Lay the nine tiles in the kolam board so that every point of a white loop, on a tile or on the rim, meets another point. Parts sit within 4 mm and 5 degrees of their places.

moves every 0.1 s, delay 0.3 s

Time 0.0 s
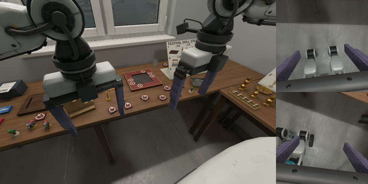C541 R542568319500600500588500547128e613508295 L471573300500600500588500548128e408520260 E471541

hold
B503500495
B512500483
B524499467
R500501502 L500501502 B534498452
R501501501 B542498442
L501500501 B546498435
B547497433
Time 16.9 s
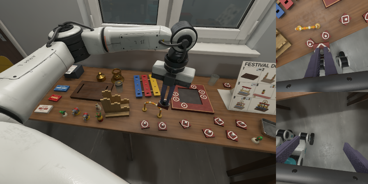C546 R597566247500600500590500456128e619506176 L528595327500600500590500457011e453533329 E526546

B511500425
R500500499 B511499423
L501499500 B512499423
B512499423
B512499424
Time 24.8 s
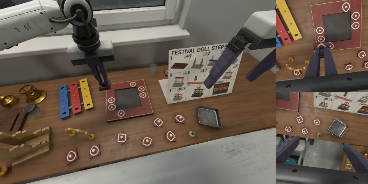C554 R567563305500600500598500518128e627503261 L464592327499600500598501520011e403530284 E489554

R508511502499508503500e507514494
R509514502499510503500e508518494
R508517503499511503500e508522495
R506520502498510504500e507524496
R503523502498510504500e506526498
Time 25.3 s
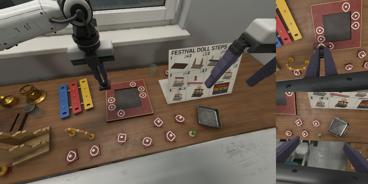C554 R571568306496600499600504505128e630509259 L464592327499600500598500520011e403530284 E489554

R500525502498510504500e505529500
R496527501497510504500e503530503
R491528501496509504500e502532505
R485529500496507504500
R480530499496505504500e496533513 Le499500500
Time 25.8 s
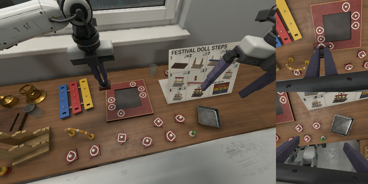C554 R572581307487599497598512485128e634524257 L464591327499600500598500520011e403530284 E489554

R475529500497503503500e493533517
R471527500497502502500e490532521
R469525498497501501500e487526523
R468524497498499500500e485523524
R467521497499498499500e483518526
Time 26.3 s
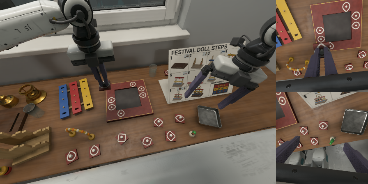C554 R562597307479598492595518473128e633542263 L464592327499600500598501520011e403530284 E489554

R467519497500497499500e481515526
R469517496501495498500e479511527
R471515496501495497500e479507527
R474512496502495496500e479504526
R478511497504495496500e479502523
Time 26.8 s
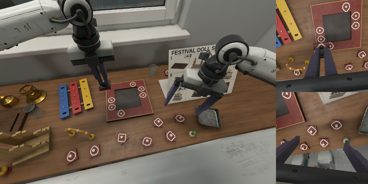C554 R544609306482598488596515476128e623555278 L464592327499600500598501520011e403530284 E489554

R481510498504495495500e481499522
R484508498504495495500e481495521
R487507499504495496500e483493518
R490506499504496496500e486496514
R493505500504497496500e487496512
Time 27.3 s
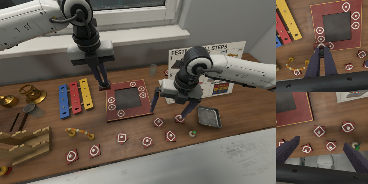C554 R531616304492599492599507486128e611557292 L464592327499600500598501520011e403530284 E489554

R495504500504497497500e491495509
R496502501503498498500e493495507
R498501501502498499500e495497504
R499501500e498498502
hold
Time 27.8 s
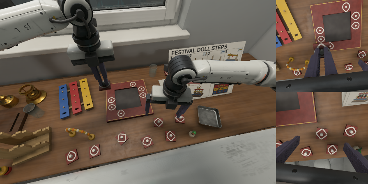C554 R527619304499600499600501493128e603554300 L464592327499600500598501520011e403530284 E489554

hold
hold
hold
R500505500500500500460
R500512500500500500460
R500519500500500500460
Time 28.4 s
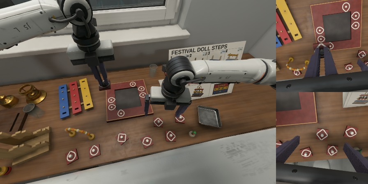C554 R526619304500600500600500495128e601552302 L464591327499600500598501520011e403530284 E489554

R500524501
R500526501500500500500
R500527500
R500527500500500500460
R500525500500500500460
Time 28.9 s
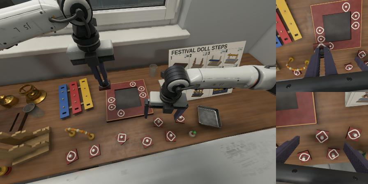C554 R526628304500600500600500495128e601556301 L464591327499600500598501520011e403530284 E489554

R500520500500500500460
R500513500500500500467
R500507500
hold
hold
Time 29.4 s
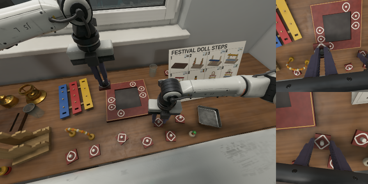C554 R526641304501600499600499495034e600562299 L464591327499600500598501520011e403530284 E489554

hold
R501500500501500500494
hold
R500500500500500500494
hold
R500500500500500500494
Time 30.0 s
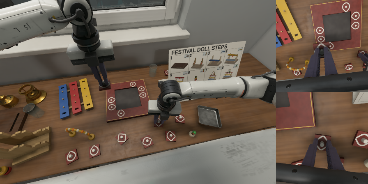C554 R527642304501600500600500495024e600562299 L464591327499600500598501520011e403530284 E489554

R500500500
R500500500500500500496
hold
hold
hold
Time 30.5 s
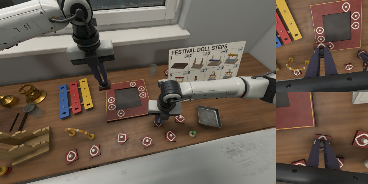C554 R526642304500600500600500495012e600562299 L464591327499600500598501520011e403530284 E489554

R500500500500500500497
R500500500500500500497
R500500500500500500497
R500500500500500500497
R500500500500500500497
R500497500500500500497 L498502499
R500491500500500500497 L493505497
R499482501500500500497 L487509496
R498475503500500500497 L481514494
R493476510500498500504 L478517493
R485482521499496500500 L476517492500501500500
R479490529499495500500 L476517492
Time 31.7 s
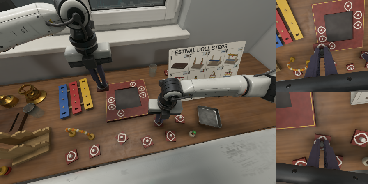C554 R526638304500600500600500495011e600561299 L461594326499600500598501520011e400531282 E489554

R477497532500495500500 L475517493
R477500534501495500500 L479515493
R477500534501495500500 L485511495
R477500534501495501500 L491506497
R476500534501495501500
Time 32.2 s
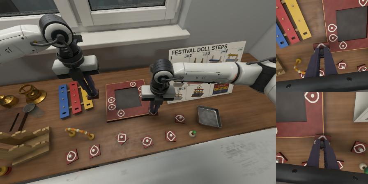C554 R518630316501600499600499502011e592558306 L448603322500600500598500519011e390536274 E489554

R476500534501495500500 L500500500
R476500534501495500500 L500500500
R476500534501495501500
R477501535502495501500
R480504531502497500500
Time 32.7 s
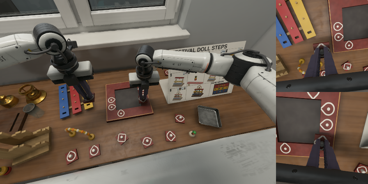C554 R504630337501600499599499512011e571556312 L444607321499600500598501519011e386538271 E489554

R483509526501499500500
R488513518
R495515507
R500511501
R501505500
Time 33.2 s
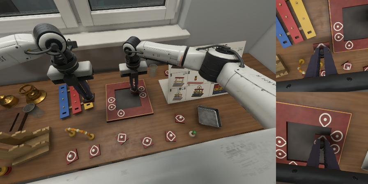C554 R493632352500600499598500518011e556555314 L444607321499600500598501519011e386538271 E489554

hold
hold
R500500500
R501502501
R502505502500499500500
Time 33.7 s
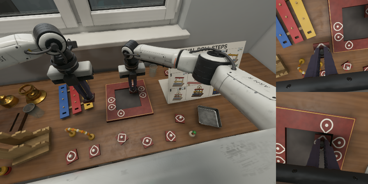C554 R492637354500600500598500518011e553557313 L444607321499600500598500519011e386538271 E489554

R503506502
R502506502
R502505502
R502503502
R502501502
hold
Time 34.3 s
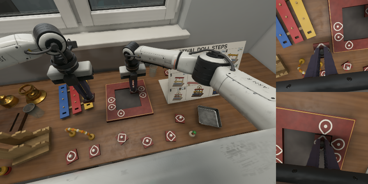C554 R493639355500600500598500519011e553558313 L444607321499600500598501519011e386538271 E489554

hold
hold
R500500500500500500521
hold
hold
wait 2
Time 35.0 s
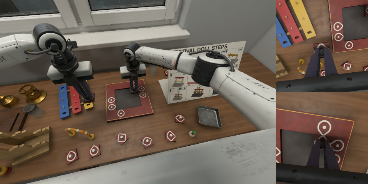C554 R494640356500600500598500519011e553558313 L444607321499600500598501519011e386538271 E489554

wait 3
R500494500
R500486500
R503477497
R507474492500501500500
R516481481500503500500
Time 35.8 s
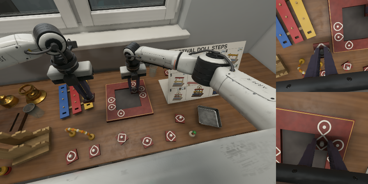C554 R494639356500600500598500519032e553558313 L444607321499600500598501519011e386538271 E489554

R524489471499504500500
R528496466499505500500
R527499465499506500500 L501500501
R528500464499506499500 L505502503
R529499464499506499500 L511504505
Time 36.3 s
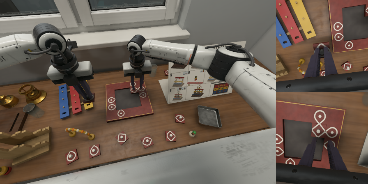C554 R500628348500600500599500515032e567554314 L444607321500600500598500519011e386538271 E489554

R530500464499506500500 L519507509
R531501466499505500500 L526509512
R534501472499505499500 L531511514500501500500
R537502476498506499500 L534513516
R540502481498506500500 L536514517
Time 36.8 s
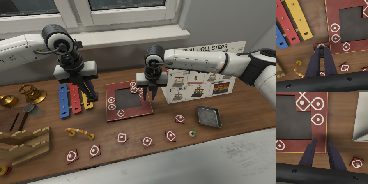C554 R516627329500600501600500504032e588555308 L448608323500600500598500519011e391539275 E489554

R542502484499505500500 L537513517
R541502485499505500500 L537513517
R540502485499506499500 L537513516
R540506486500505499500 L537513516
R536513488500503500500 L536514516
